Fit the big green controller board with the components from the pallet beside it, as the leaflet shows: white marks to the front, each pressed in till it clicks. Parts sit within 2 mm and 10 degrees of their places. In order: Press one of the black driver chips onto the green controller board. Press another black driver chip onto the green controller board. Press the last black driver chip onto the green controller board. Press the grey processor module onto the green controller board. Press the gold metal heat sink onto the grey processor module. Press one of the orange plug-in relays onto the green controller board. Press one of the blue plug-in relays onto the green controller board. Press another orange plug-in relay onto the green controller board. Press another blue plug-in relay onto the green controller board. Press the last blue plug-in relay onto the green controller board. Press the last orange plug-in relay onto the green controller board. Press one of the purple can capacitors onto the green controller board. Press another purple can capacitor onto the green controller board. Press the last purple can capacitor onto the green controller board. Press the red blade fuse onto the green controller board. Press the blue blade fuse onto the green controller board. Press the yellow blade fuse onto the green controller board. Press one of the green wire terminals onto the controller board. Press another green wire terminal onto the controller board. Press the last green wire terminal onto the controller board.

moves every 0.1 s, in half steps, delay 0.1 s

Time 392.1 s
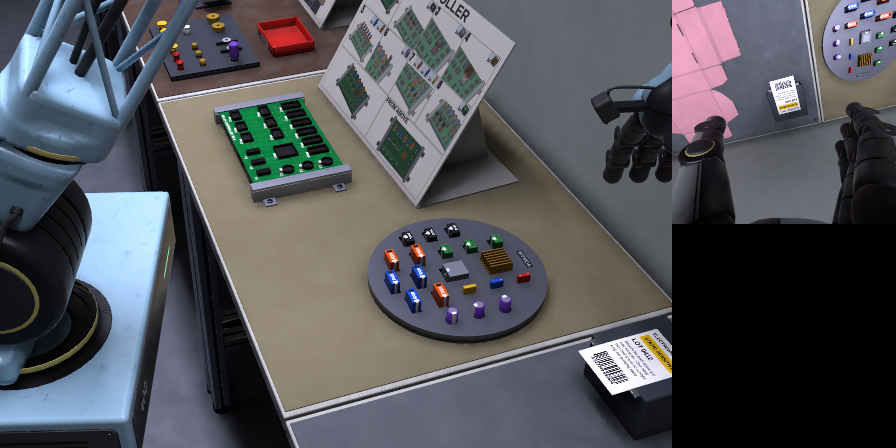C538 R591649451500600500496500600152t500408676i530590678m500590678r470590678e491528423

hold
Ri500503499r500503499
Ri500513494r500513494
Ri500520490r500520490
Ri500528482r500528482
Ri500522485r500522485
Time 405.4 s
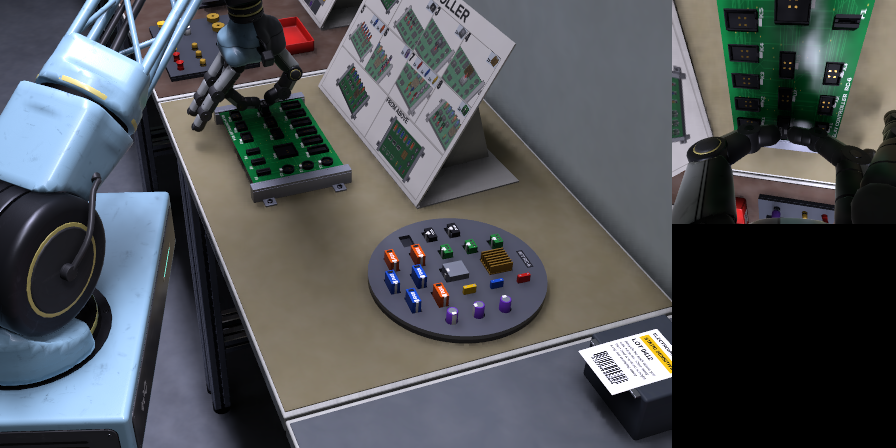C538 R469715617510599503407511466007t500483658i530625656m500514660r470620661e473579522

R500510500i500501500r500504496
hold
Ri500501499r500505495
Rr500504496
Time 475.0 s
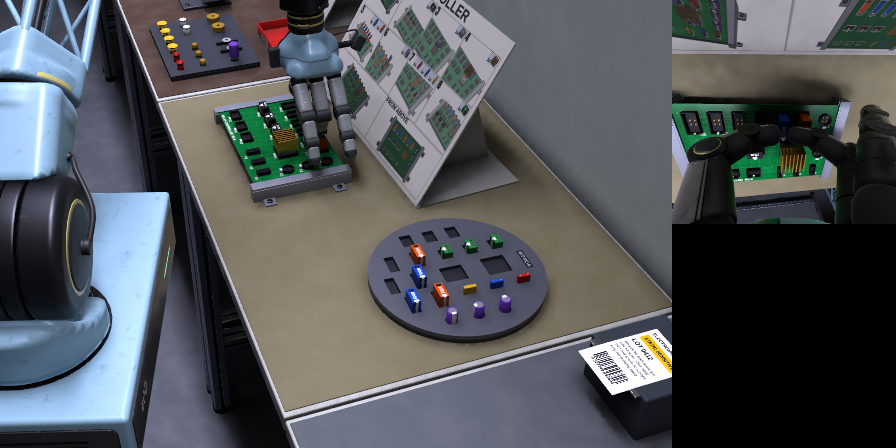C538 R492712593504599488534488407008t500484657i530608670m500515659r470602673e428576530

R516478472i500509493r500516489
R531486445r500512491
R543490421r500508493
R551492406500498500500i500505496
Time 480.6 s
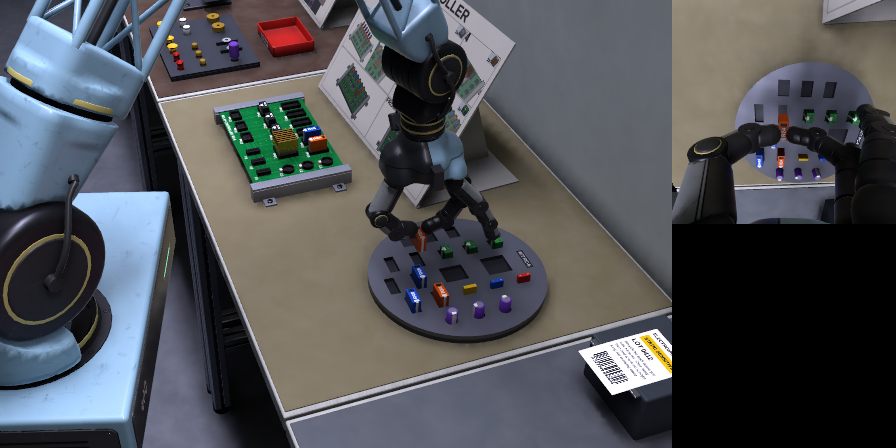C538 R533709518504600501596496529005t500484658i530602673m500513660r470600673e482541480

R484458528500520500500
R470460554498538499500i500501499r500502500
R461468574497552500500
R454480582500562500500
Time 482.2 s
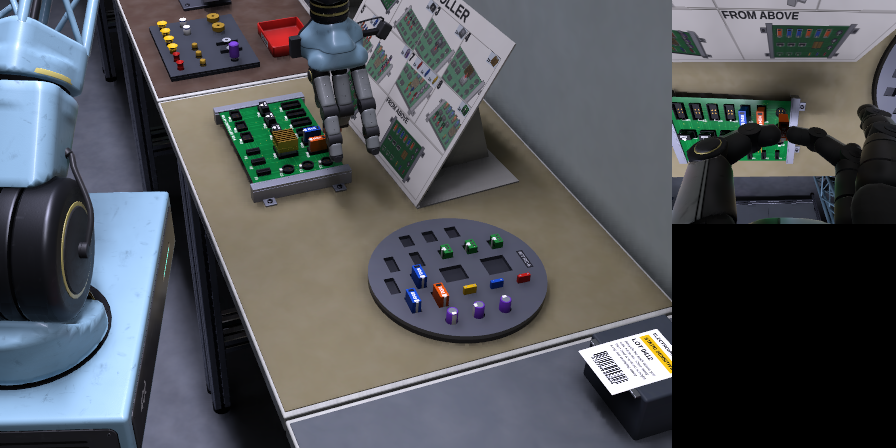C538 R500698580502600495534495406005t500484658i530603672m500513660r470602672e435558518

R457524579
R468532562
R477538543
R489534522
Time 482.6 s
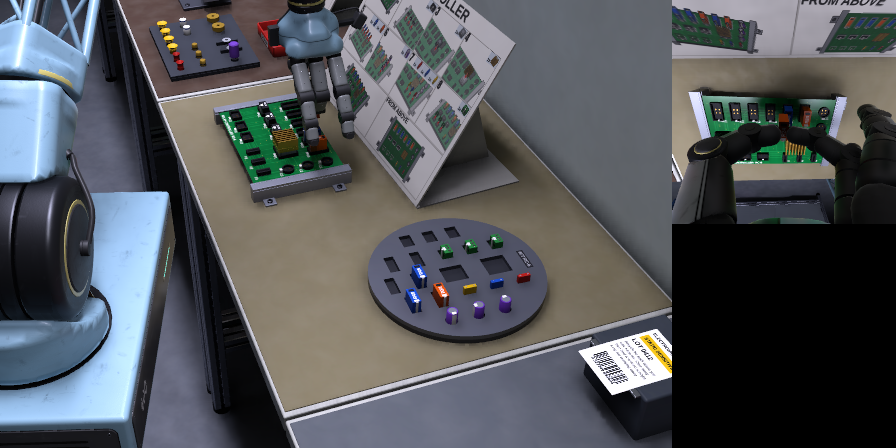C538 R491704597502600495534494406005t500484658i530603672m500513660r470602672e431568525

R495526509
R500516500
R501510498
hold
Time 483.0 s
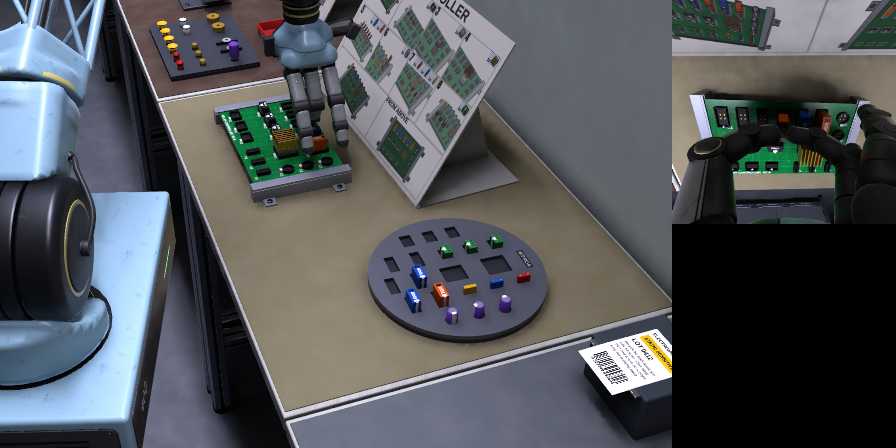C538 R489710600502600495534495406005t500484658i530603672m500513660r470602672e431573528

hold
hold
R500502500
R500504500
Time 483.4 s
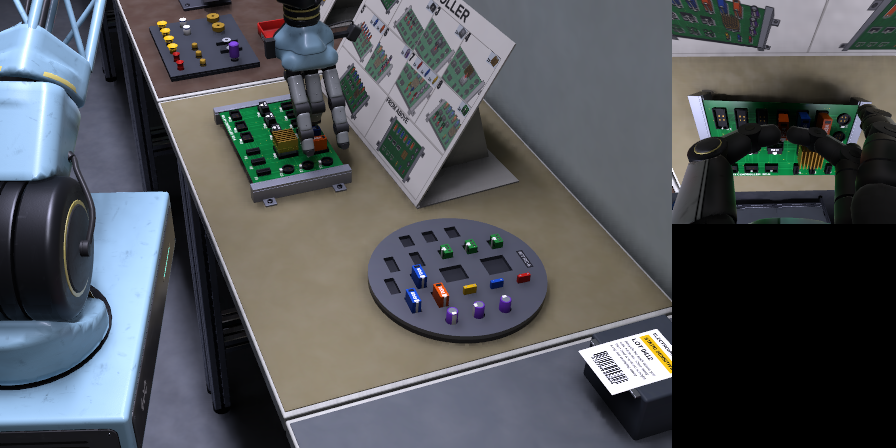C538 R490711600502600495534495406005t500484658i530603672m500513660r470602672e432574528

R498506499
R498506496500498500500
R500504500
R503504505
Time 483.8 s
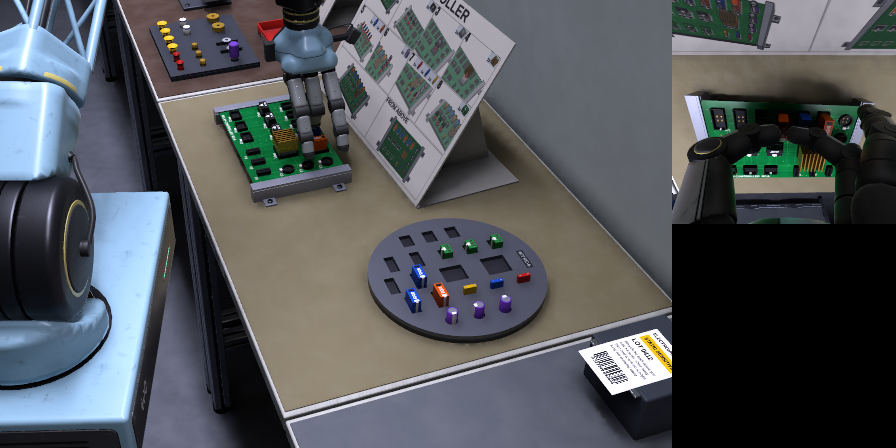C538 R489712600502600495535495406005t500484658i530603672m500513660r470602672e432574529

R502506504498500499500
R500508497
R500510497498500499500i500498501m500494497r500498501
R498510499i500496502r500496502
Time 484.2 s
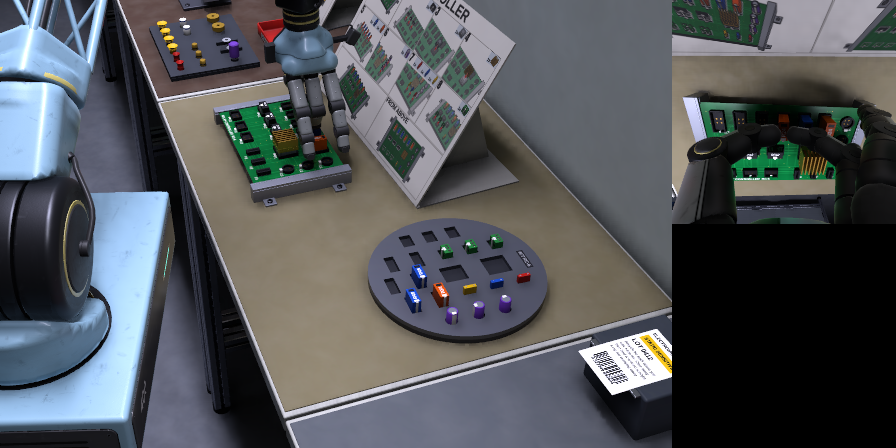C538 R490713600502600495535494406006t500484657i530603672m500513660r470602672e432575529

Rt500504499i500494503m500493497r500495503
Rt500504499m500492497r500495503
Rt500505498i500496502m500491496r500496502
Ri500497501
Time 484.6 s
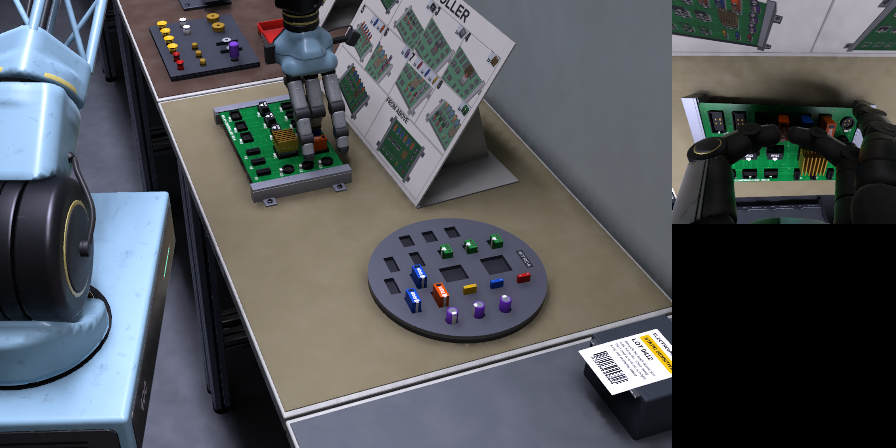C538 R490713600503600494535494406006t500484657i530597675m500513660r470597675e431576530

Rt500504499i500499501m500493497
R500504500t500501500i500501500m500498499r500501500
R500502500t500499500i500502499m500501500r500502499
R500500500
R500498500
R500492500t500499500
R498488499i500502499r500502499
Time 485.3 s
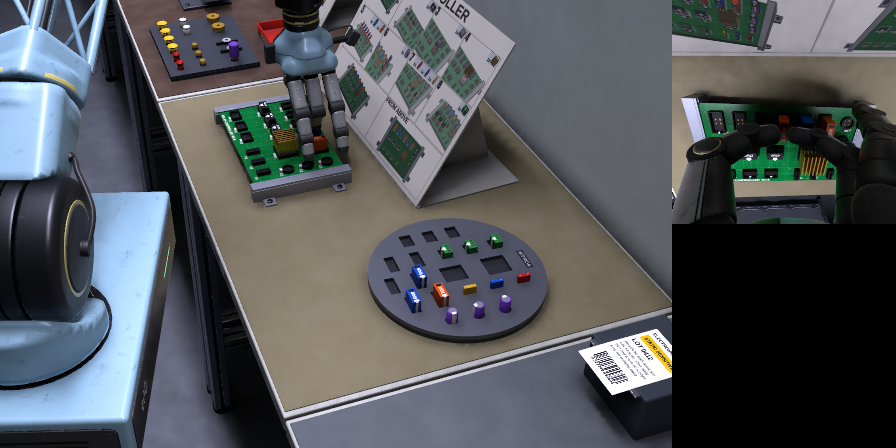C538 R490713600503600494535494406007t500484657i530597675m500514659r470597675e431576530

R500480497i500514492r500514492
R502476494i500520488m500501500r500520488
R512478473500498500500i500520488m500501501r500520488
R523484448500494500500i500513490r500514490
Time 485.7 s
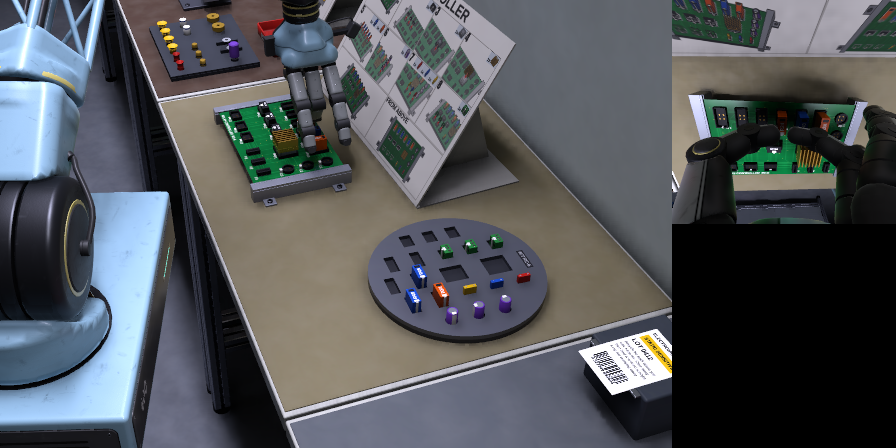C538 R490709599503600494535494406008t500483657i530612667m500515659r470612667e431573528

R535488425500484500500t500499501i500509493r500509493e516456472
R541494412499470502500i500506495r500506495e526452467
R545498404499460502500
R546498403500454500500
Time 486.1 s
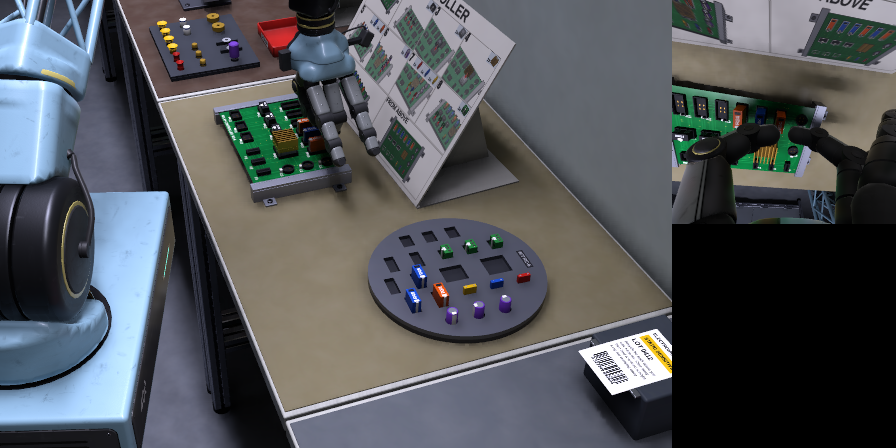C538 R498707583503600495550494414009t500483658i530624657m500515660r470624658e435564522

R544498401500448500500i500501499
R543498403498444499500
R543498406497440500500i500503497
R543498406497438500500
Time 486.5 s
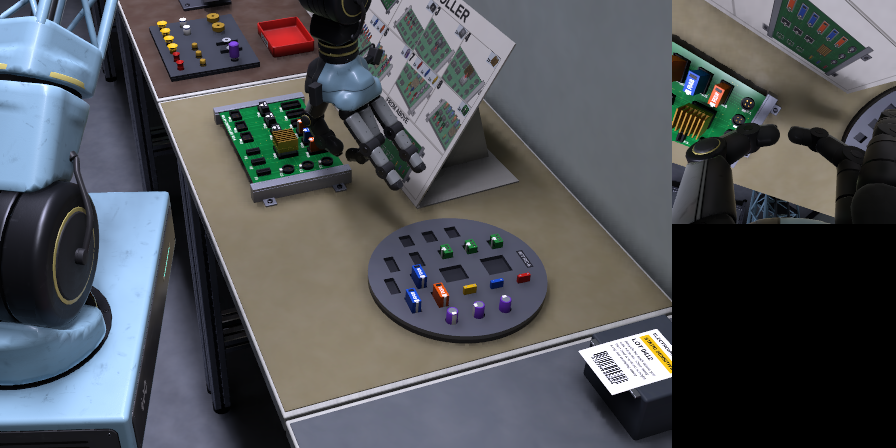C538 R507707562505600497580494440009t500482658i530623659m500515660r470624657e446553512

R545500407500438500500
R542500407500440500500
R543502406499442502500
R545502404499444502500
